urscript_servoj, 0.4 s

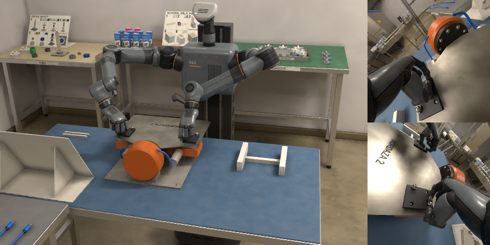R joints 68 85 -70 98 123 -56 -46, 578 -296 117, -3 -2 -100, 42 91 -3, 1, tips 17 32 107, 25 55 108, 6 44 71, -13 40 63. L joints 103 50 -106 117 56 -64 105, 572 15 120, 0 0 -100, -100 -6 0, 1, tips 16 -33 107, 25 -57 108, 6 -44 67, -13 -40 60. Torso joints 587. Base. Camera 2228 515 990, -87 -27 -41, -28 96 -3
servoj([1.1923, 1.4824, -1.2214, 1.7128, 2.1402, -0.9822, -0.8011]) # right
rq_move(252) # right
set_thumb([0.017, 0.032, 0.107]) # right
set_index([0.025, 0.055, 0.108]) # right
set_middle([0.006, 0.044, 0.071]) # right
set_ring([-0.013, 0.040, 0.063]) # right
servoj([1.7959, 0.8797, -1.8433, 2.0493, 0.9847, -1.1152, 1.8267]) # left
rq_move(253) # left
set_thumb([0.016, -0.033, 0.107]) # left
set_index([0.025, -0.057, 0.108]) # left
set_middle([0.006, -0.044, 0.067]) # left
set_ring([-0.013, -0.040, 0.060]) # left
set_torso([0.587])
set_base([0.000, 0.000, 0.0000])

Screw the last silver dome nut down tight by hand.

servoj([1.2193, 1.6397, -1.3754, 2.0327, 1.5298, -0.6759, 0.2447]) # right
rq_move(255) # right
set_thumb([0.019, 0.041, 0.103]) # right
set_index([0.024, 0.047, 0.103]) # right
set_middle([0.006, 0.044, 0.067]) # right
set_ring([-0.013, 0.040, 0.059]) # right
servoj([1.8280, 1.0134, -1.9320, 2.0320, 1.0944, -0.5678, 1.0641]) # left
rq_move(255) # left
set_thumb([0.019, -0.042, 0.104]) # left
set_index([0.024, -0.048, 0.104]) # left
set_middle([0.006, -0.044, 0.064]) # left
set_ring([-0.013, -0.041, 0.058]) # left
set_torso([0.586])
set_base([0.000, 0.000, -0.0002])
